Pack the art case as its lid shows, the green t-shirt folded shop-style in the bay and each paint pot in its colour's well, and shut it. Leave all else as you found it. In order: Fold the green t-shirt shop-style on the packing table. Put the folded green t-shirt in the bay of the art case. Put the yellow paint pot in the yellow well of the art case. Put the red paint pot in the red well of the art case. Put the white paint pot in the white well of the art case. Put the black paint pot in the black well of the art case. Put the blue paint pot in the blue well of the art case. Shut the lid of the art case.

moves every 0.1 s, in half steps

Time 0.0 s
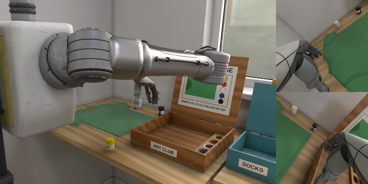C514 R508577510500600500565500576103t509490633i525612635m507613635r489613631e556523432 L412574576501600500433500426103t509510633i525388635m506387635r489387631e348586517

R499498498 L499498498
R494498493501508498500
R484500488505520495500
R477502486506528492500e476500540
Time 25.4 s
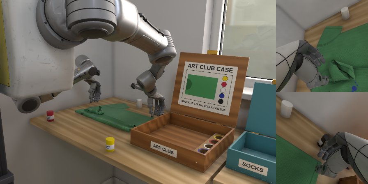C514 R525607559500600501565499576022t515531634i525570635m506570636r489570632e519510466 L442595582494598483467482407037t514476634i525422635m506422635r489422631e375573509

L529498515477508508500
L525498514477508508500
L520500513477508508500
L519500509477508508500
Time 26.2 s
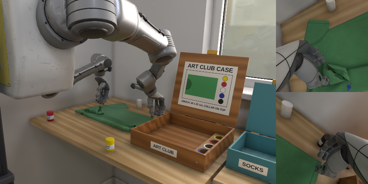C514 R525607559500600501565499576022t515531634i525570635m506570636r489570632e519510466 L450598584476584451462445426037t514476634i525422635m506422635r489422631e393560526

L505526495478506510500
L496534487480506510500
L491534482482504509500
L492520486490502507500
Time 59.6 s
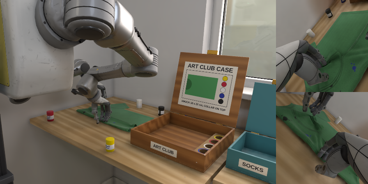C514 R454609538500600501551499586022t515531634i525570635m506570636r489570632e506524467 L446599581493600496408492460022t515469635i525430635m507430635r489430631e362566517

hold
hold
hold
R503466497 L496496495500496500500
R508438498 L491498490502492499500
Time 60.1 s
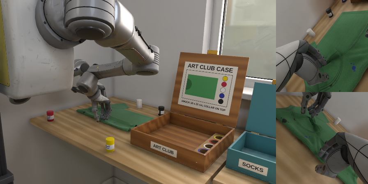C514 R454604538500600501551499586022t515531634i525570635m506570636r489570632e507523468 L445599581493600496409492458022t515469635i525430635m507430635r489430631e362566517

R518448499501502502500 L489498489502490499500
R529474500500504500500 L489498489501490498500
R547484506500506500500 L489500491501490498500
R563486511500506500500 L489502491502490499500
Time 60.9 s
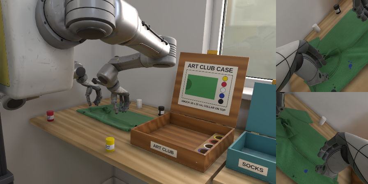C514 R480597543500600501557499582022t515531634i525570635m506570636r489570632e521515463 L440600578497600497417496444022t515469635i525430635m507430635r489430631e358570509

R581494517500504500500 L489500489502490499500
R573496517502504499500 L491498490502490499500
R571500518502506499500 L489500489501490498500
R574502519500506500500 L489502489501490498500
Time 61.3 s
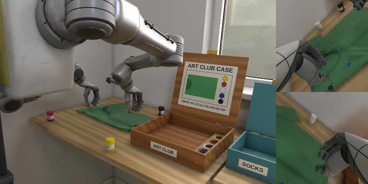C514 R497597548500600501560499580022t515531634i525570635m506570636r489570632e526514460 L438600577498600498422498438022t515469635i525430635m507430635r489430631e357572505

R574502519500506500500 L489500489502490499500
R576504520 L489500489502490499500
R575506523502504499500 L489500489501490498500
R569506522502506499500 L489498489501490498500
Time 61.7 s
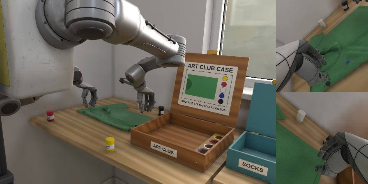C514 R513598553500600500563500578022t515531634i525570635m506570636r489570632e528514459 L436601575500600499427499432022t515469635i525430635m507430635r489430631e356575500

R561508525502506499500 L489498489500490500500
R553512525502506499500 L489500489500490500500
R541528522 L489500491502490499500
R531540516 L491500490501490498500
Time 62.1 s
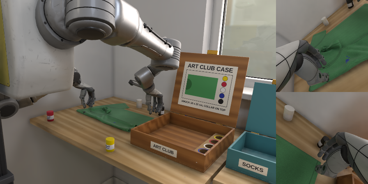C514 R524603559500600500565500576022t515531634i525570635m506570636r489570632e524516461 L433601573501600500432500427022t515469635i525430635m507430635r489430631e355576496

R516530506 L494500493
hold
R498498499
hold
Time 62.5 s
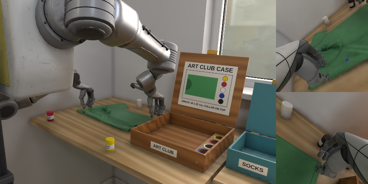C514 R525606560500600501565499576022t515531634i525570635m506570636r489570632e521519462 L433601573501600500433501426022t515469635i525430635m507430635r489430631e355577495

R499498496
L501500498
L499506498
L498512499
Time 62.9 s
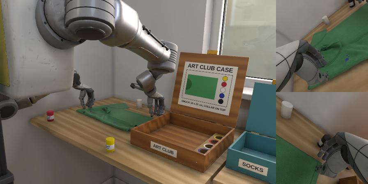C514 R525606560500600501565499576022t515531634i525570635m506570636r489570632e521519462 L433602573501600500433501426022t515469635i525430635m507430635r489430631e355577494

L498516499
L498516499
L497514497
L496514495
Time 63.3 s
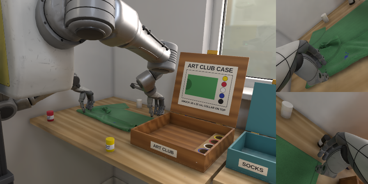C514 R525606560500600501565499576022t515531634i525570635m506570636r489570632e521519462 L432606573501600500433501426022t515469635i525430635m507430635r489430631e355577493

L496516495
L496516493
L493510490
L490504486
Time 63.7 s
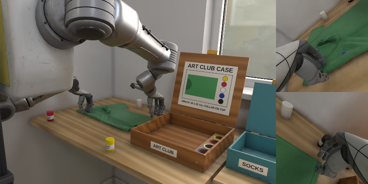C514 R525606560500600501565499576022t515531634i525570635m506570636r489570632e521519462 L431609572501600500433501426022t515469635i525430635m507430635r489430631e354578491

L487500485
L487498483
L487498483
L489498484
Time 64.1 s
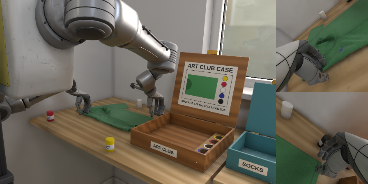C514 R525606560500600501565499576022t515531634i525570635m506570636r489570632e521519462 L428609569501600500433501426022t515469635i525430635m507430635r489430631e351578488

L489500484
L487500483
L487498483
L487498485
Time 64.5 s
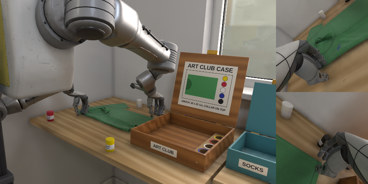C514 R525606560500600501565499576022t515531634i525570635m506570636r489570632e521519462 L425610566501600500433501426022t515469635i525430635m507430635r489430631e348578484

L493498490
L498498494
hold
hold
hold
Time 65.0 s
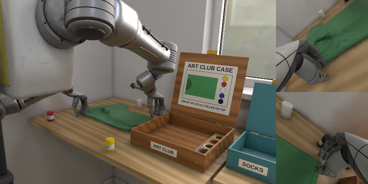C514 R525606560500600501565499576022t515531634i525570635m506570636r489570632e521519462 L425610565501600500433501426022t515469635i525430635m507430635r489430631e347578483

Rt500499500i500501500m500501500r500501500 L502466499t500501500i500499500m500499500r500499500
R499498496t500498500i500502500r500502500 L505438503t500502500i500498500m500498500r500498500
R497498497 L510444507
Rm500501500 L516462512500502500500
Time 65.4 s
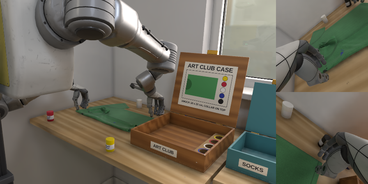C514 R525606560500600501565499576025t515530634i525572635m506571636r489572632e521519462 L426600566501600500433501426025t515470635i525428635m507428635r489428631e348577488

R499498496 L523470525501504502500
R498498494 L533476536501506502500
L544478546
R499500496 L550480553500504500500
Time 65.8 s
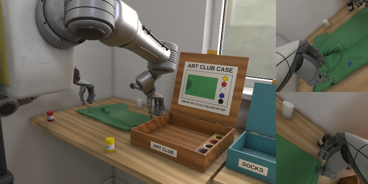C514 R524607559500600501565499576026t515530634i525572635m506572636r489572632e521519462 L434596575500600500431500428026t515471635i525428635m507428635r489428631e354575499

L553482558499504498500
L556484559501504498500
R496498495 L555488555502504499500
L552492552502506499500
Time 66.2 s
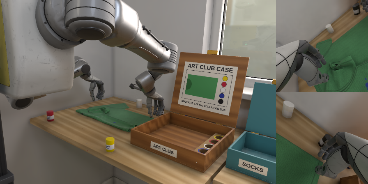C514 R524607559500600501565499576026t515530634i525572635m506572636r489572632e521519462 L446593589501600499428500431026t515471635i525428635m507428635r489428631e365570512

L549492549502506499500
R499498496 L546496547502504499500
R498500494 L546500547502504499500
L547502549502506499500
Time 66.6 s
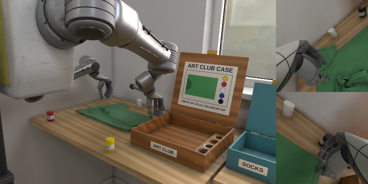C514 R524607559500600501565499576026t515530634i525572635m506572636r489572632e521519461 L456593600500600499425499434026t515471635i525428635m507428635r489428631e375565521

L549504551502506499500
L552506552504506499500
R498498494 L549510551504506499500
L547512549501504498500
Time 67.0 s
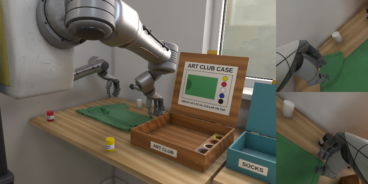C514 R524607559500600501565499576026t515530634i525572635m506572636r489572632e521519461 L467596612500600499422500437026t515471635i525428635m507428635r489428631e387557530

L546514545501504498500
R498496494 L542516540502506499500
R498498494 L537518535502506499500
L531522531504504499500
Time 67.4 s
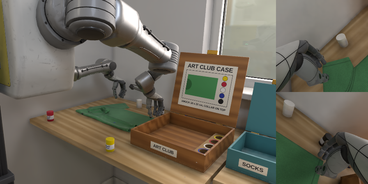C514 R524608559500600501565499576026t515530634i525572635m506572636r489572632e522519461 L476600621501600498420500440026t515471635i525428635m507428635r489428631e401548536

L528538525504502499500
R498498494 L522548521
L511532509
hold
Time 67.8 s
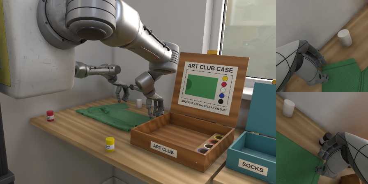C514 R524608558500600501565499576026t515530634i525572635m506572636r489572632e522519461 L480608626501600499419500441026t515471635i525428635m507428635r489428631e412540538

hold
L498496494
hold
hold
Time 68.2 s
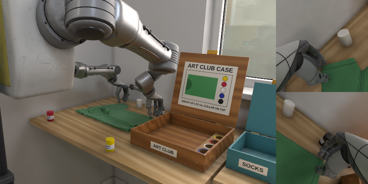C514 R524608558500600501565499576026t515530634i525572635m506572636r489572632e522519461 L480608626501600500419501441026t515471635i525428635m507428635r489428631e413540538

hold
hold
L496494493
L495494491
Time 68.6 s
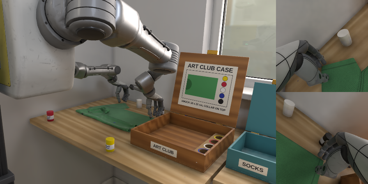C514 R524608558500600501565499576026t515530634i525572635m506572636r489572632e522519461 L480608625501600500419501441026t515471635i525428635m507428635r489428631e412540538

hold
hold
hold
R496504495 L500504492
R494512493 L499512490
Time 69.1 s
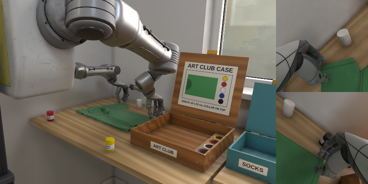C514 R524608558500600501565499576026t515530634i525572635m506572636r489572632e522520461 L480608625501600500419501441026t515471635i525428635m507428635r489428631e412541537

R496512493 L498514492
R498508494 L498510494
R499504496 L498506494
R499502496 L498502492
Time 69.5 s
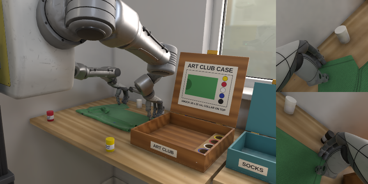C514 R523611558500600501565499576026t515530634i525572635m506572636r489572632e521521461 L480612625501600500419501441026t515471635i525428635m507428635r489428631e413540537

L498500492
hold
hold
Rt500501500i500499500m500498500r500498500 Lt501497499i500501500m500501500r500501500
Rt501505500i500496500m500495500r500495500 Lt501494500i500505500m500504500r500505500
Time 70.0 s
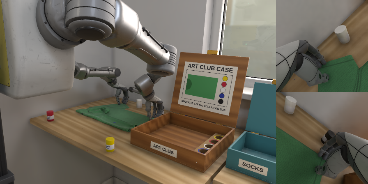C514 R523611558500600501565499576025t515530634i525572635m506571636r489572632e520521461 L480612625501600500419501441025t515470634i525428635m507428635r489428631e414540537

Rm500494500r500494500 Lm500505500
R501500496t501505500i500495500m500494500r500494500 Li500505500m500505500r500505500
Rt501504500i500495500m500494500r500494500 Lt501495500i500505500m500505500r500505500
Rt501504500i500495500m500494500r500494500 Lt501494500i500505500m500505500r500505500
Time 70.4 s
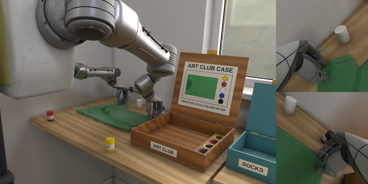C514 R523611558500600501565499576014t516535634i525566635m506564636r489565632e520521461 L480612625501600500419501441014t516465635i525434636m507434635r489434631e414540537

Rt501504500i500495500m500494500r500494500 Li500505500m500505500r500505500
Rt501505500i500495500m500494500r500494500 Lt501494500i500506500m500505500r500505500
Rt501505500i500495500m500494500r500494500 Lt501494500i500506500m500505500r500505500
Rt501505500i500495500m500494500r500494500 Lt501494500i500506500m500505500r500505500
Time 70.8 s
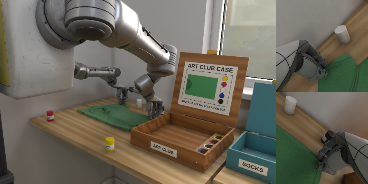C514 R523611558500600501565499576003t517539635i525560636m506557636r489557632e520521461 L480611625501600500419501441002t517459635i525441636m507440635r489441631e414540537

Rt501506500i500495500m500494500r500494500 Lt501493500i500506500m500505500r500505500
Rt501507500i500494500 Lt501492499i500506499m500505500r500505500
Rt501505499i500494499 Li499506499m500506500r500505500
Rt501511497i499495498m500495498 Lt502488496i498506498m499503498
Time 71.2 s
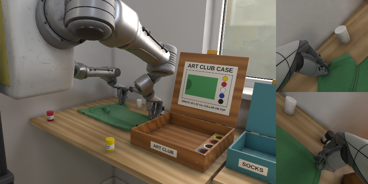C514 R523611558500600501565499576000t517540636i526556636m507554637r489551632e520521461 L480611625501600500419501441000t517458636i526444636m507444637r489447632e414540537

Rt503526490i496487495m499491495 Lt503472490i496514495m499507496
Rt505540481i494481491m499487492 Lt506458480i494521490m499511493
Rt506544477i494478489m499486492 Lt507453476i493524488m499512493
Rt506544477m500486492 Lt506454476
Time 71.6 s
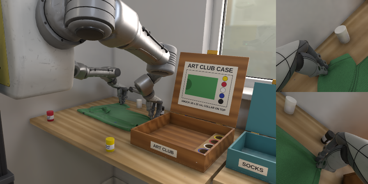C514 R523611558500600501565499576000t517542635i526554636m503552636r489551632e520521461 L480611625501600500419501441000t517456636i526445636m507445635r489448632e414540537

Rt506542478 Lt506455476
Rt506542478 Lt506458478m500507497
Rt506542477 Lt505460478
Rt506542477 Lt505460478
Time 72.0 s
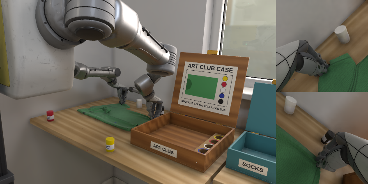C514 R523611558500600501565499576000t517542635i526555636m507553636r489551632e520521461 L480611625501600500419501441000t518451635i527444636m505455631r489449631e414540537

Rt506542477 Lt505460478
R499498496502500499500t506542477 L495494491t505460478
R496488493503500497500t506542478 L492474486501498498500t505460478
R495478489507500496500t506542478e516496491 L487456483505494495500t505461478
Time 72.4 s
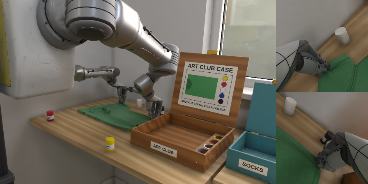C514 R523610557502600503565497576000t517542635i526555636m507553636r489551632e522521461 L479608624502600501420502440000t519448634i528443637m505456630r489449631e410544536

R492472488509500493500t506542478e520494488 L484450480505494495500t505462479
R492474486507500494500t506542478 L483452478505494495500t505463479
R490478488507500494500t506542478 L483456478505494495500t505464479
R493480490507500494500t506542478 L484458480504494493500t505464479
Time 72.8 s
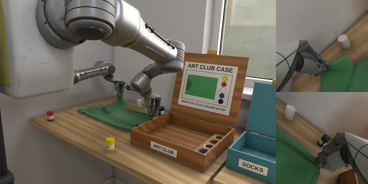C514 R521605556506599509565489576000t517543635i526555636m507554636r489551632e527518458 L476599620506600505423508436000t519447634i528443637m505456630r489449631e398552533

R493484490507500494500t506541478 L483462476506494492500t505464479
R493484490507500494500t506542478 L480464472508494492500t505464479
R492484488507500494500t506542478 L477464469508492492500t505464479
R492486488507500494500t506542478 L474464468508492492500t505464479
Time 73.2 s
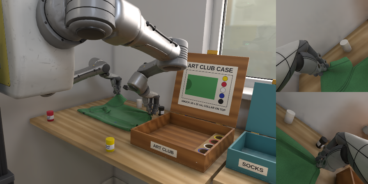C514 R520602554511598514564483575000t517543635i526555636m507554636r489551632e530516457 L471591615512599511428517433000t519447634i528443637m505456630r489449631e390559527

R492488488507500494500t506542478 L472466466508492492500t505464479
R492488488507500494500t506542478 L469468465508494492500t505464479
R492490488507500494500t506542478e501494502 L471472462508494492500t505464479
R493494490507500494500t506542478e498492507 L474478468507494494500t505464479
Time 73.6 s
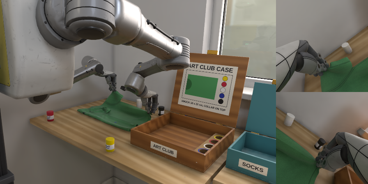C514 R518600552515597519563476574000t517543635i526555636m507554636r489551632e531515456 L465585608518597518433526431000t519447634i528443637m505456630r489449631e381566520

R496496493t506542478e495496505 L486488481503496497500t504464479
Rt506542478 Lt504464479
Rt506542478 Lt504464479
Rt506542478 Lt504464479
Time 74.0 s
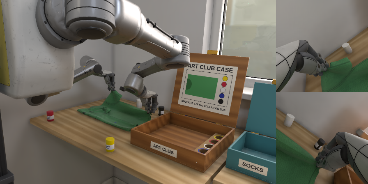C514 R518600552516597520563475573000t517543635i526555636m507554636r489551632e531514456 L464584607518596519434526430000t519447634i528443637m505456630r489449631e380568517

R499498496t506542478 Lt504464479
Rt506542478 Lt504464479
Rt506542478 L501498498t504464479
Rt506542478 L502498499t504464479
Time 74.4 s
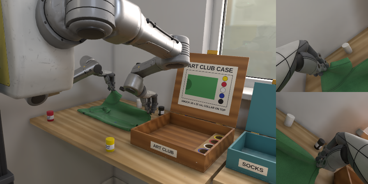C514 R518600552516597520563475574000t517543635i526555636m507554636r489551632e531514456 L464584607518596519434526430000t519447634i528443637m505456630r489449631e380568518

Rt506542478 Lt504464479
Rt506542478 Lt504464479
Rt506542478 Lt504464479
Rt506542478 Lt504464479
Rt506542478 Lt504464479
Rt506542478 Lt504464479
Rt506542478 Lt504464479
Rt506542478 Lt504464479
Rt506542478 Lt504464479
Rt506542478 Lt504464479
Rt506542478 Lt504464479
Rt506542478 Lt504464479
Rt506542478 Lt504464479
Rt506542478 Lt504464479
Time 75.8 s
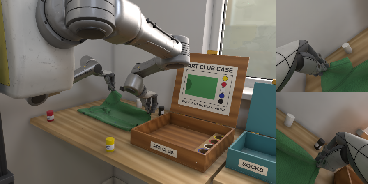C514 R518600552516597520563475574000t517543635i526555636m507554636r489551632e531514456 L465584607518596519434526430000t519447634i528443637m505456630r489449631e380568518

Rt506542478 Lt504464479
Rt506542478 Lt504464479
Rt506542478 Lt504464479
Rt506542478 Lt504464479
Rt506542478 Lt504464479
Rt506542478 Lt504464479
Rt506542478 Lt504464479
Rt506542478 Lt504464479
Rt506542478 Lt504464479
Rt506542478 Lt504464479
Rt506542478 Lt504464479
Rt506542478 Lt504464479
Rt506542478 Lt504464479
Rt506542478 Lt504464479
Rt506542478 Lt504464479
Rt506542478 Lt504464479
Rt506542478 Lt504464479
Rt506542478 Lt504464479
Rt506542478 Lt504464479
Rt506542478 Lt504464479
Rt506542478 Lt504464479
Rt506542478 Lt504464479
R499498496t506542478 L498498494501498498500t504464479
R496498493503500497500t506542478e495498505 L486496481507496494500t504464479
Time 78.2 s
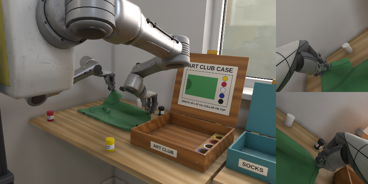C514 R518600552516597520563474573000t517543635i526555636m507554637r489551632e531514456 L464584607519596520435528430000t519447634i528443637m505456630r489449631e380568517

R492498488505500496500t506542478e496492507 L474494466510492491500t504464479
R488498487505500496500t506542478e494492508 L468496461512490490500t504464479
R490500486505502495500t506542478e492494508 L470498461512490490500t504464479
R490502486505500495500t506542478e490494509 L470504461512492490500t504464479
